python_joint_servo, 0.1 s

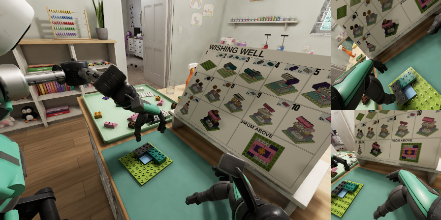R joints 91 108 -84 125 -51 32 -173, 463 -292 64, 0 70 -72, 100 0 0, 96, tips 15 -12 123, 21 106 124, 4 106 125, -13 107 122, -28 104 102. L joints 105 19 -81 117 53 -98 85, 476 -64 80, 0 0 -100, -99 11 0, 73, tips 15 -3 124, 24 -91 125, 6 -91 125, -10 -40 66, -21 -39 59. Torso joints 106. Camera 222 -382 393, 63 62 -48, 72 -70 4
right.servo_j([1.582, 1.883, -1.458, 2.184, -0.892, 0.565, -3.012])
right.gripper.move(0.096)
right.move_thumb(0.015, -0.012, 0.123)
right.move_index(0.021, 0.106, 0.124)
right.move_middle(0.004, 0.106, 0.125)
right.move_ring(-0.013, 0.107, 0.122)
right.move_little(-0.028, 0.104, 0.102)
left.servo_j([1.829, 0.327, -1.409, 2.034, 0.924, -1.708, 1.492])
left.gripper.move(0.073)
left.move_thumb(0.015, -0.003, 0.124)
left.move_index(0.024, -0.091, 0.125)
left.move_middle(0.006, -0.091, 0.125)
left.move_ring(-0.010, -0.040, 0.066)
left.move_little(-0.021, -0.039, 0.059)
torso.move(0.106)

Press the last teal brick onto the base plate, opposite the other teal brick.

right.servo_j([1.584, 1.885, -1.454, 2.185, -0.893, 0.567, -3.009])
left.servo_j([1.829, 0.514, -1.380, 2.125, 0.965, -1.615, 1.348])
left.gripper.move(0.074)
left.move_index(0.024, -0.092, 0.125)
left.move_little(-0.021, -0.039, 0.060)
torso.move(0.105)
